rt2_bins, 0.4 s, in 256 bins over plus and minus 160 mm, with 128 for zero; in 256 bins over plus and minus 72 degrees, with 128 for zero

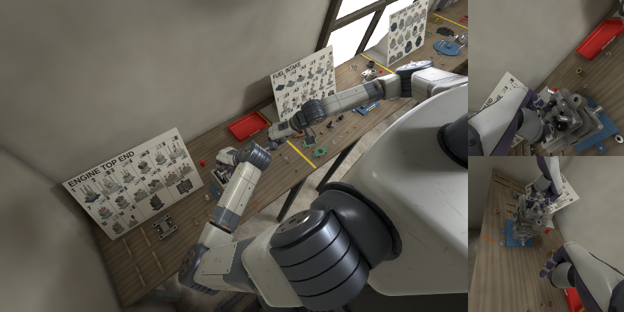R 432 -103 172, 0 0 -100, 61 79 0, 0, tips 8 53 120, 18 43 121, 6 46 65, -10 43 56, -22 42 51. L 448 116 195, 0 20 -98, -100 -2 -1, 12, tips 16 -28 124, 16 -65 125, 7 -45 62, -10 -43 56, -22 -42 51. Base. Camera 88 344 950, 44 -31 -84, -58 -82 0

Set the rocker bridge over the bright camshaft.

0 128 128 128 128 128 128 255 128 128 128 128 128 128 128 128 128 128 128 128 128 128 128 128 129 155 128 128 128 221 127 129 128 127 127 128 128 128 133 128 128 131 128 130 130 128 128 128
